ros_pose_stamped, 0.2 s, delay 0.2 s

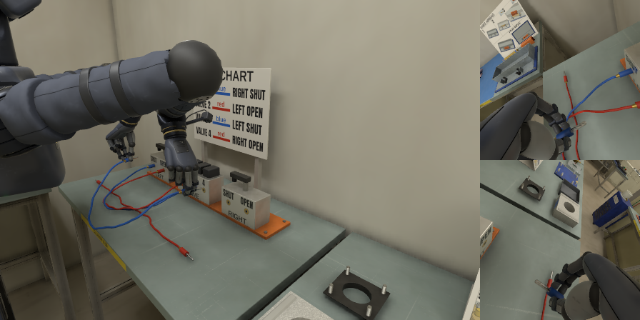R 397 -202 158, 0 14 -99, -10 -98 -14, 8, tips 15 34 125, 23 57 125, 6 57 126, -10 42 56, -22 42 51. L 330 163 159, 4 -14 -99, 48 -87 14, 8, tips 15 -34 125, 24 -56 125, 7 -57 125, -10 -43 56, -22 -42 51. Base. Camera 125 -841 465, 54 78 -31, 82 -57 1
right_pose: {position: {x: 0.3967, y: -0.2016, z: 0.1582}, orientation: {x: -0.996, y: 0.049, z: 0.005, w: 0.072}}
right_gripper: {position: 0.0081}
right_thumb: {thumb_x: 0.0148, thumb_y: 0.0338, thumb_z: 0.1246}
right_index: {index_x: 0.0231, index_y: 0.0570, index_z: 0.1255}
right_middle: {middle_x: 0.0063, middle_y: 0.0568, middle_z: 0.1257}
right_ring: {ring_x: -0.0097, ring_y: 0.0424, ring_z: 0.0561}
right_little: {little_x: -0.0219, little_y: 0.0416, little_z: 0.0507}
left_pose: {position: {x: 0.3299, y: 0.1633, z: 0.1587}, orientation: {x: 0.966, y: 0.247, z: 0.001, w: 0.070}}
left_gripper: {position: 0.0081}
left_thumb: {thumb_x: 0.0153, thumb_y: -0.0336, thumb_z: 0.1247}
left_index: {index_x: 0.0240, index_y: -0.0561, index_z: 0.1253}
left_middle: {middle_x: 0.0071, middle_y: -0.0572, middle_z: 0.1248}
left_ring: {ring_x: -0.0100, ring_y: -0.0430, ring_z: 0.0558}
left_little: {little_x: -0.0219, little_y: -0.0418, little_z: 0.0511}
base: {forward: 0.0000, left: 0.0000, turn_left: 0.000}

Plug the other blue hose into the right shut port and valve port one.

right_pose: {position: {x: 0.4500, y: -0.1899, z: 0.1268}, orientation: {x: -0.995, y: -0.050, z: 0.012, w: 0.082}}
right_gripper: {position: 0.0006}
right_thumb: {thumb_x: 0.0170, thumb_y: 0.0559, thumb_z: 0.1165}
right_index: {index_x: 0.0215, index_y: 0.0466, index_z: 0.1218}
right_middle: {middle_x: 0.0054, middle_y: 0.0449, middle_z: 0.1197}
right_ring: {ring_x: -0.0098, ring_y: 0.0425, ring_z: 0.0559}
right_little: {little_x: -0.0215, little_y: 0.0416, little_z: 0.0507}
left_pose: {position: {x: 0.3955, y: 0.1079, z: 0.1265}, orientation: {x: 0.984, y: 0.154, z: -0.007, w: 0.084}}
left_gripper: {position: 0.0001}
left_thumb: {thumb_x: 0.0193, thumb_y: -0.0556, thumb_z: 0.1167}
left_index: {index_x: 0.0216, index_y: -0.0452, index_z: 0.1210}
left_middle: {middle_x: 0.0051, middle_y: -0.0472, middle_z: 0.1198}
left_ring: {ring_x: -0.0102, ring_y: -0.0432, ring_z: 0.0555}
left_little: {little_x: -0.0213, little_y: -0.0410, little_z: 0.0510}
